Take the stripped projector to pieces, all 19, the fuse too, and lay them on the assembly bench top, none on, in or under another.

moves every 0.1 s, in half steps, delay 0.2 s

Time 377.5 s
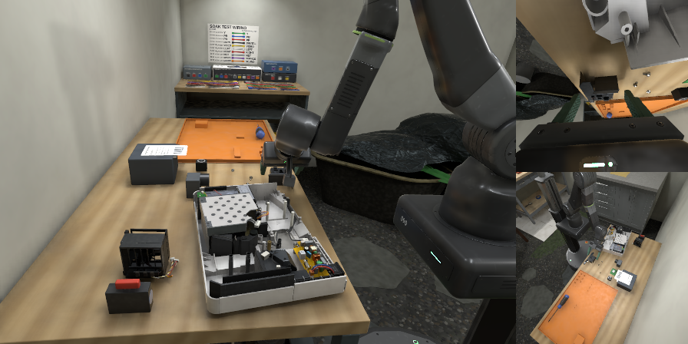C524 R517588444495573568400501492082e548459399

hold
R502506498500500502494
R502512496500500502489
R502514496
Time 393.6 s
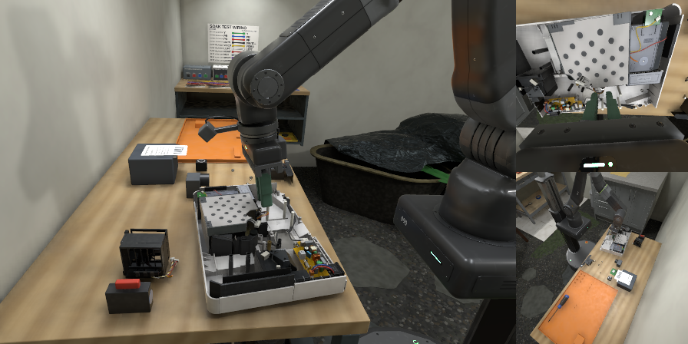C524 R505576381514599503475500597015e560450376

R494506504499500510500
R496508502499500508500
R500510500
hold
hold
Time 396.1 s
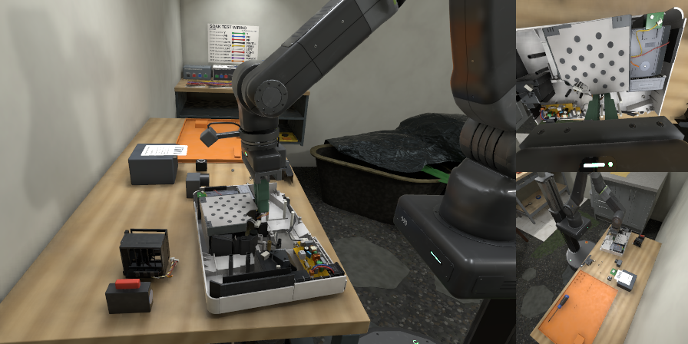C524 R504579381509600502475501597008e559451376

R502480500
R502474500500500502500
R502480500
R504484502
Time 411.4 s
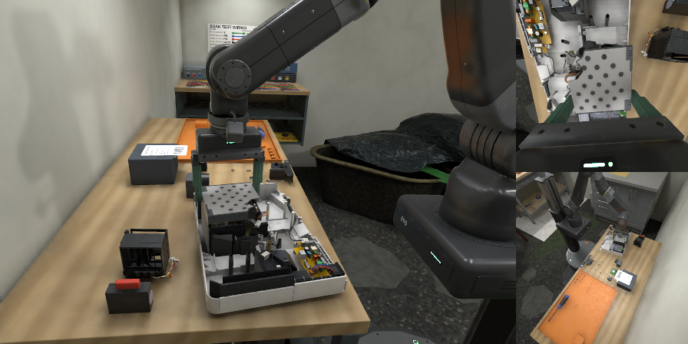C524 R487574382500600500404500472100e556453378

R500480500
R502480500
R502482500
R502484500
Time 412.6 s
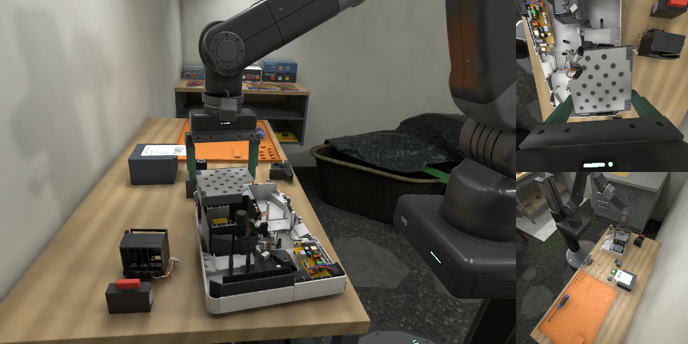C524 R484566383500600500404500473100e558451379

R471500512500534502500
R471502516500534502500
R471500518500534500500
R471500518500534500500
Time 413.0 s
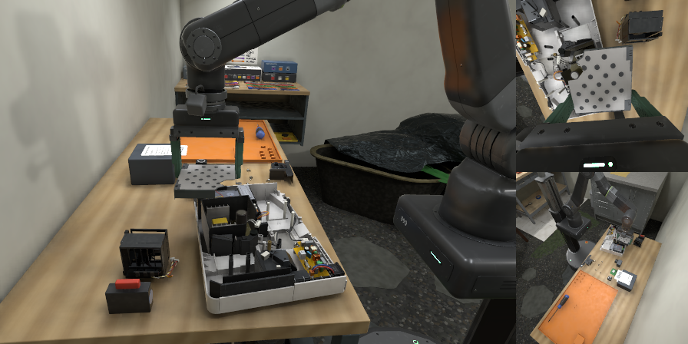C524 R477565386500600500400500496100e553454380

R471500516500532500500
R471502514500532500500
R469506516500534502500
R471506518500534502500
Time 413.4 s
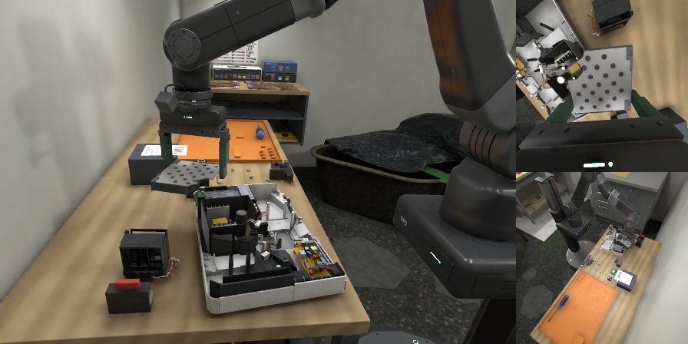C524 R471566389500600500402500519100e548458381

R471504518500532500500
R469500516500532500500
R469502518500534500500
R471500518500534500500
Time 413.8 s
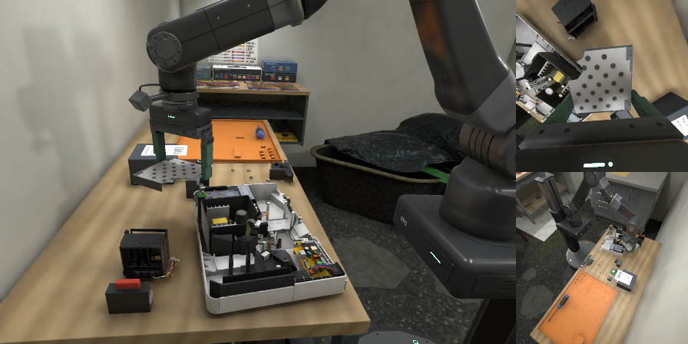C524 R463567393500600500411500546100e543463383

R471500516500532500500
R469500514500532502500
R469502514500534502500
R471502518500534500500
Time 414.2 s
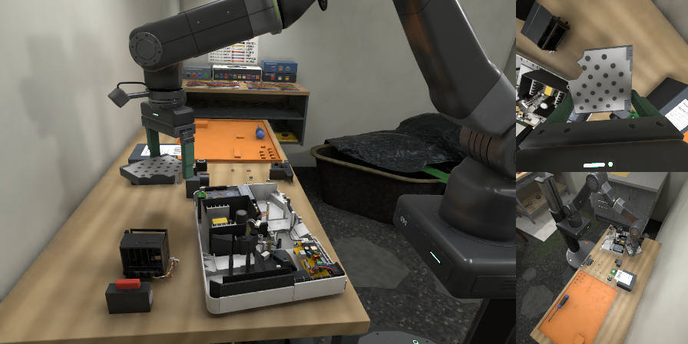C524 R456568397501600500426501567100e538468385

R473502518500532500500
R475502516500532500500
R475504512500534502500
R473508512500534500500
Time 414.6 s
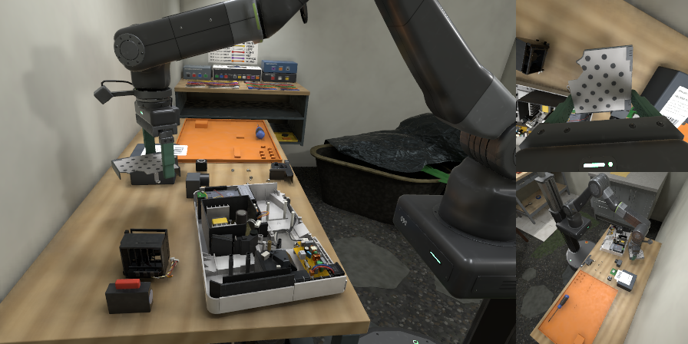C524 R449569401500600500445500584100e533473387

R471510514500532500500
R473516514500532500500
R473522512500532502500
R469534510500524502500
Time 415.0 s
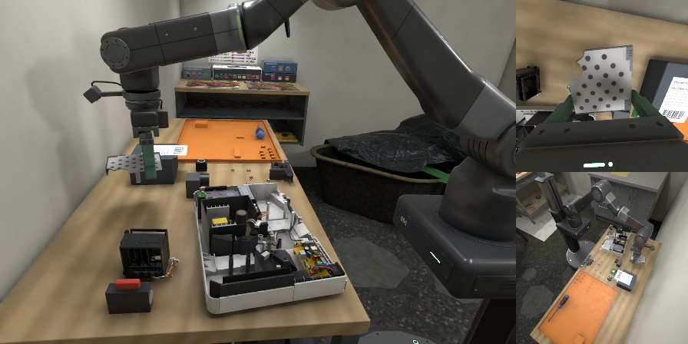C524 R443571403500600500468500595100e528480388

R465548511500514500500
R467554511
R475554510
R486548505
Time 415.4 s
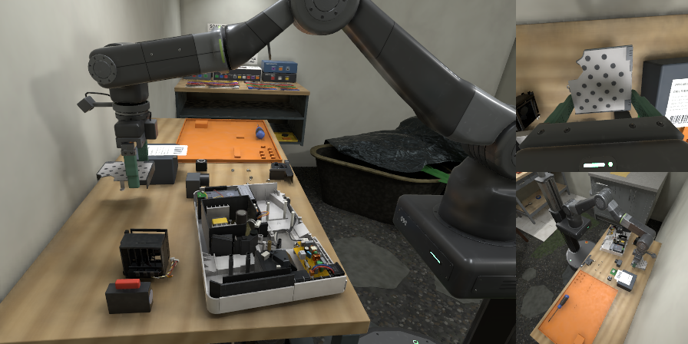C524 R435578406500600500486500599100e522490389

R494542502
R498534500
R500524498
R500512498
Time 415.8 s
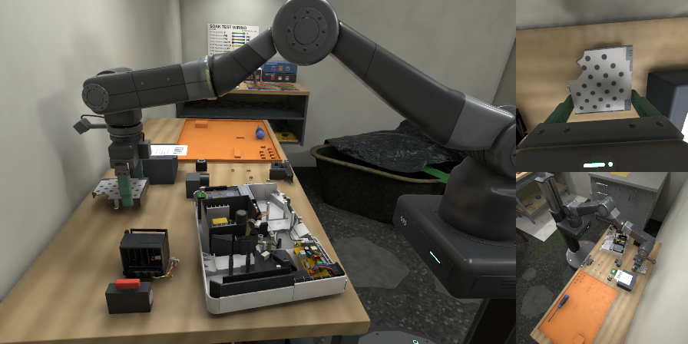C524 R431589407500600500486500599100e517500390

hold
hold
hold
hold
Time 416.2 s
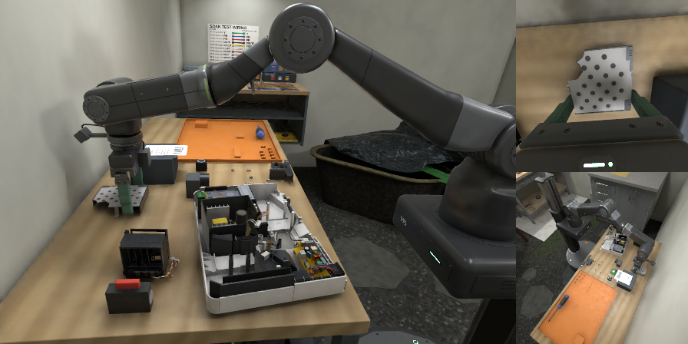C524 R431593407500600500486500599100e516503390

R502500498
R502502498
R502506498
R502506500
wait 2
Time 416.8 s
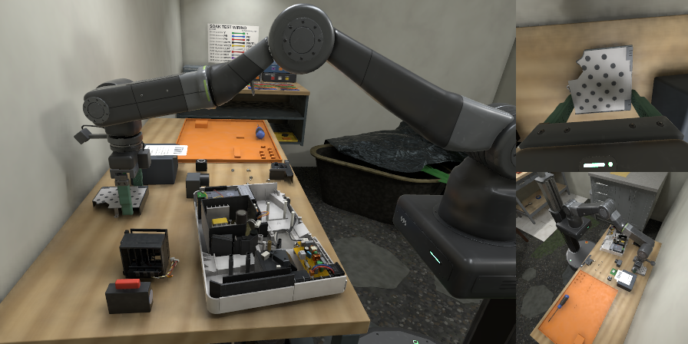C524 R431594407500600500486500599100e516503390

R502502500500500500514
hold
hold
hold
R504500500
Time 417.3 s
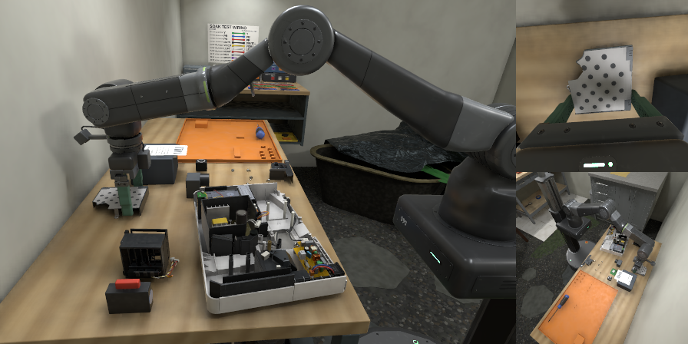C524 R431594407500600500486500599101e516503390

hold
hold
hold
R502482500
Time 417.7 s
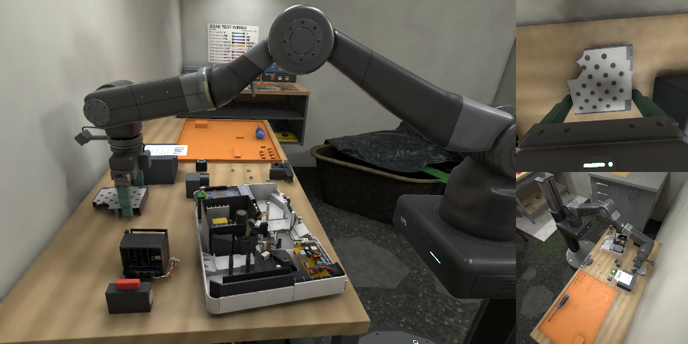C524 R431595407500600500486500599110e516503390

R504462500
R508446495
R515440491
R531440480
R548442468500500500493
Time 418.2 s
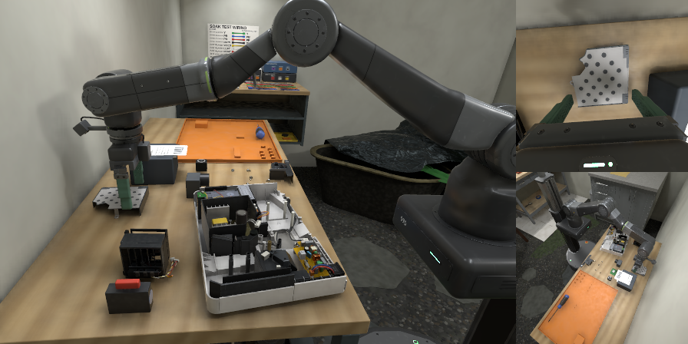C524 R431588407500600500486500599110e518499390

R559450459500498500500
R563458455500496500483
R562464451500494500500
R562466449500492500473
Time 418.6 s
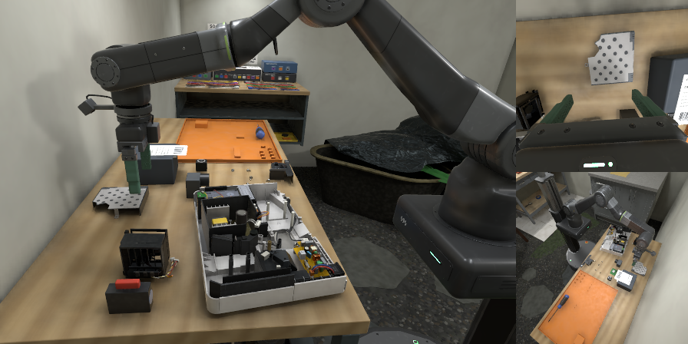C524 R439577402500600500486500599110e526483387

R564470451500492498500
R565474455500492498491
R569482455500492500500
R573488456500492500496
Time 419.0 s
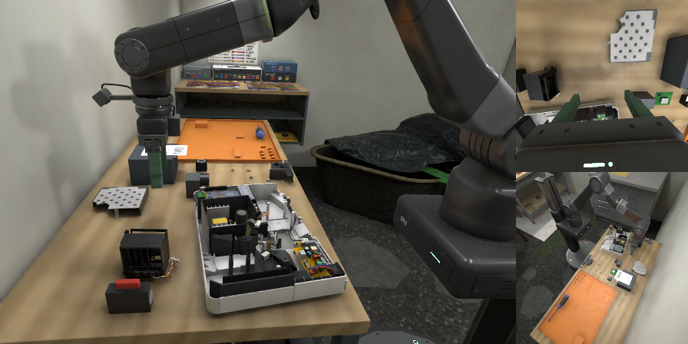C524 R452570391500600500481500598083e537469381

R571492458498492500500
R567496463498492500500
R562498469500494498500
R554498474
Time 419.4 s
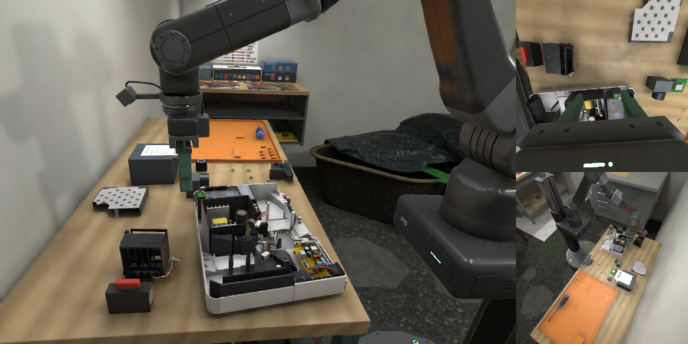C524 R469566381499600500474500597070e548459377

R542498477
R533498481
R519498490
hold
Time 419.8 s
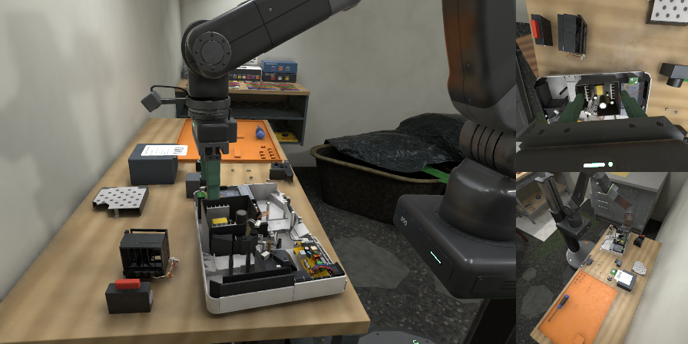C524 R480566375500600500472500596070e556453375

hold
hold
R510506493500500500472
R517516485500500500460
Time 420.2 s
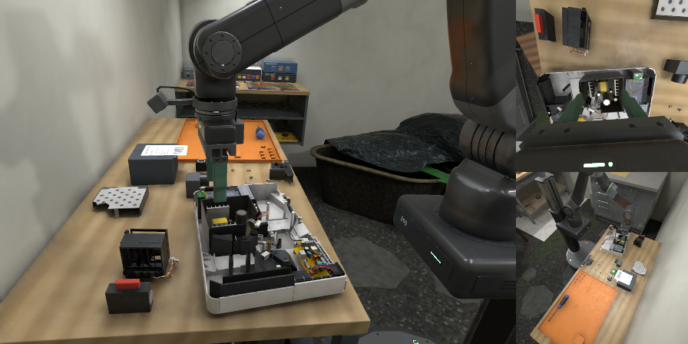C524 R483566373500600500472500596070e557452374

R522522478500500502460
R522524478500500502460
R517524483
R513526489500498500467
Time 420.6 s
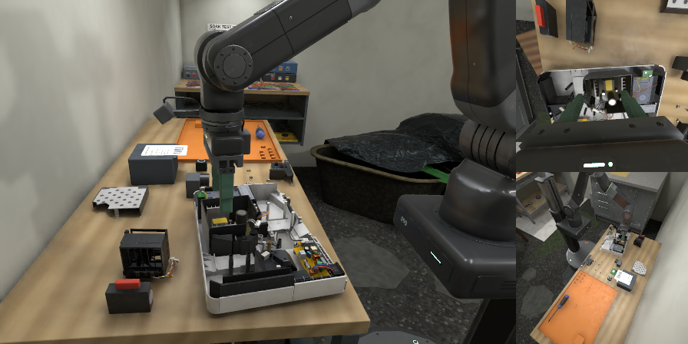C524 R486570369500600500472500596060e558452373

R508522493
R504516498
R504508500
hold
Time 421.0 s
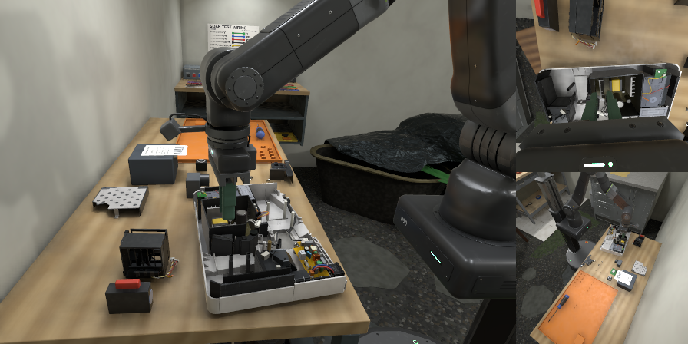C524 R488575367500600500471500596016e557453371

R502498502
hold
hold
hold
R502504500
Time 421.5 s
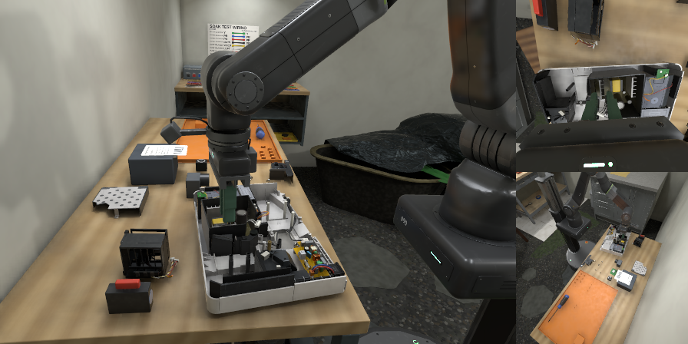C524 R489576367500600500471500596016e556454370

R502508500
R500512502
R500510504
R500506502
hold
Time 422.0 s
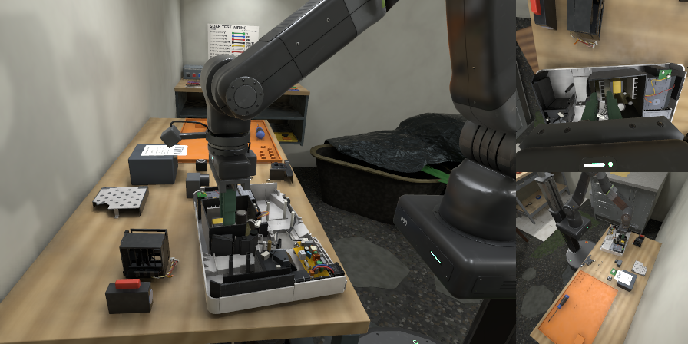C524 R489577367500600500471500596016e555455370

hold
hold
R502502502
R502506502
R502510500
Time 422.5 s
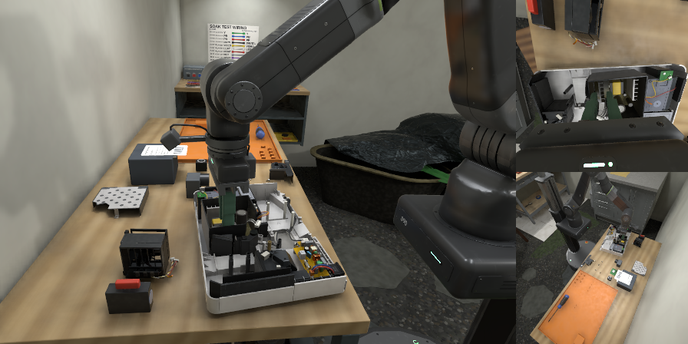C524 R488579367500600500471500596016e554455370

R500510500
R500504500
hold
R502498500
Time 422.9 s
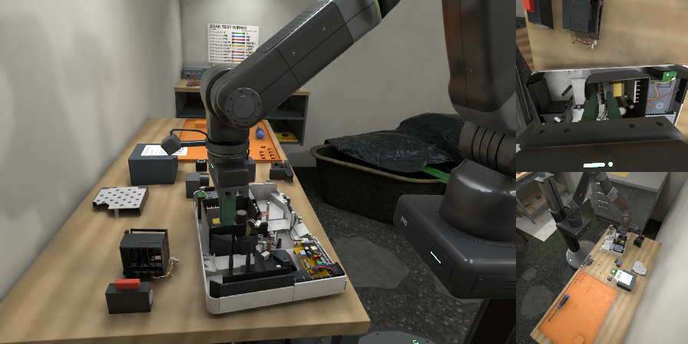C524 R488581367500600500471500596016e553456370

hold
hold
R502504500
R504508500
hold
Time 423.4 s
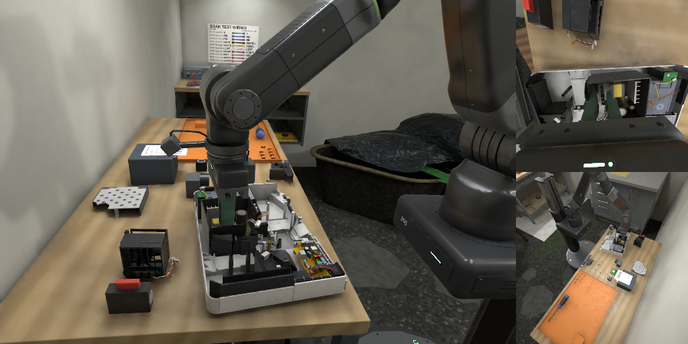C524 R488581367500600500471500596016e553456370

R502500502
hold
hold
R502498500500500500484
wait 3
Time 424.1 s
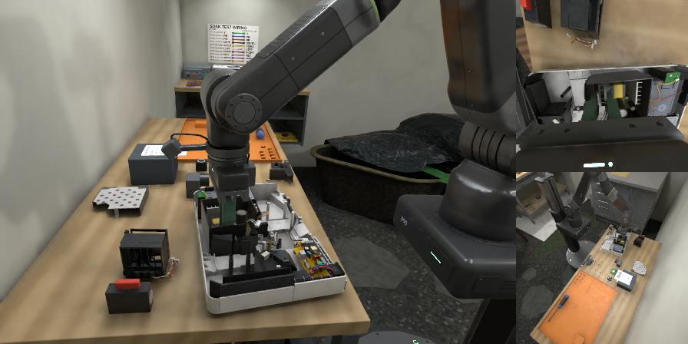C524 R488582367500600500471500596016e553457369

hold
R500498504500500500500
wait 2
R500496504
R500492506
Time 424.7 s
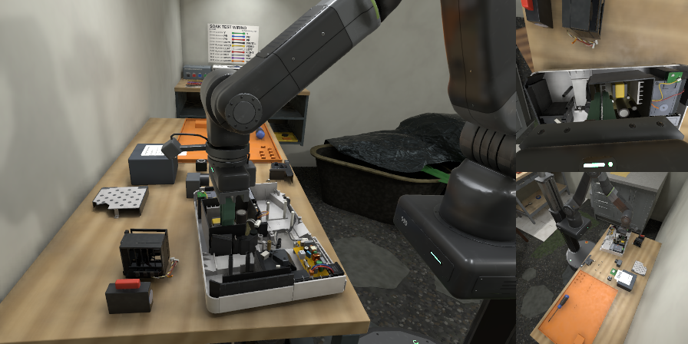C524 R488582367500600500471500596003e553457369

R500490504
R500488504
hold
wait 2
R502492502
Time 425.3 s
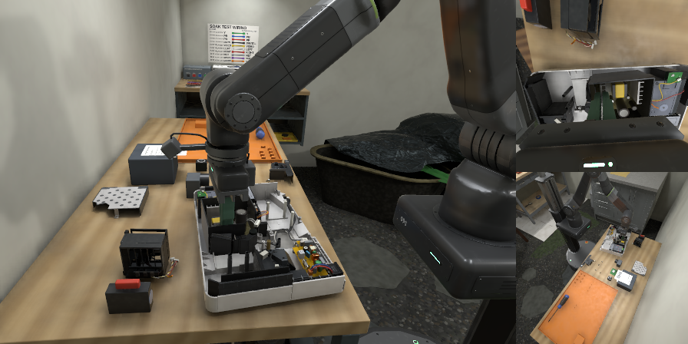C524 R488582367500600500472500596003e553456370

R502496502
R502498500
R502498500500498500515
R502498500500498500510
hold
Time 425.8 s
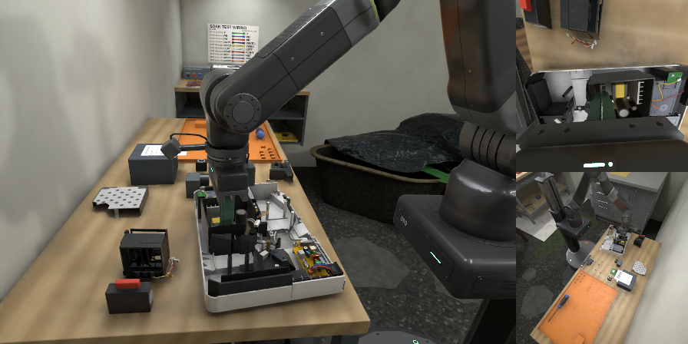C524 R488582367500600500472500596003e553457369

hold
hold
hold
hold
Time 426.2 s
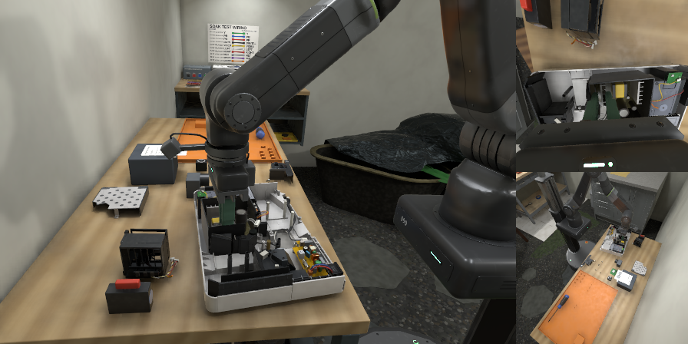C524 R488582367500600500471500596013e553457369

hold
R502486502
R502472502500500500505
R505456508
R510450521500502500533
R514466547
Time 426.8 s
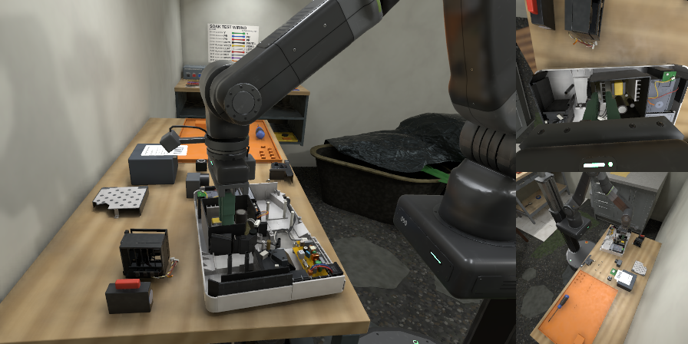C524 R488578367500600500471500596013e554455370

R519488569500502500540
R524498580500504500525
R528498582
R528496578500502500500
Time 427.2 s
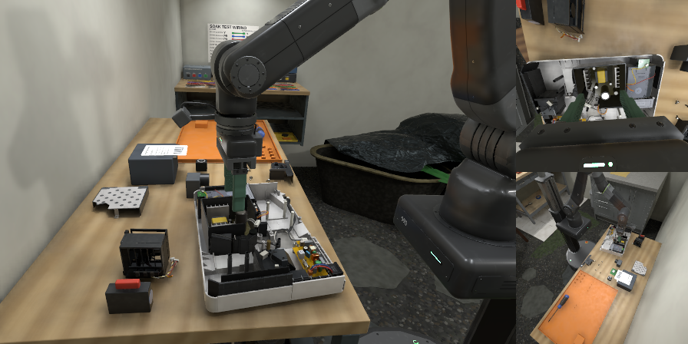C524 R491573379500600500473500596071e559451375

R524498570500502500500
R520506557
R515514541
R512520527
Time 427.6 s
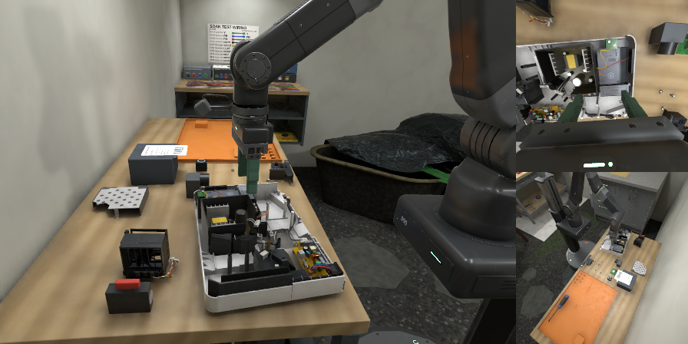C524 R496573395500600499474501597071e561449384

R509520517
R507512510
hold
hold
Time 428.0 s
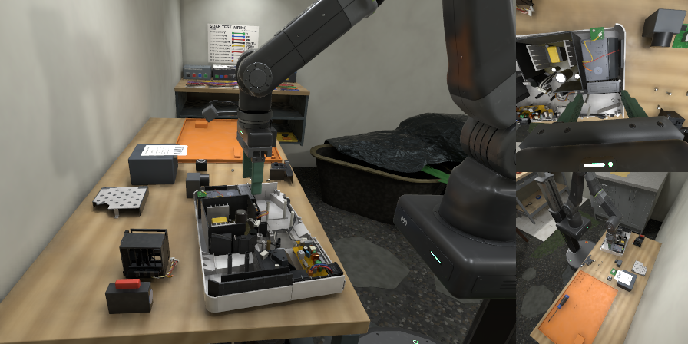C524 R498577400500600500474500597071e560450387

R500498498500502500500
hold
R502498500
hold
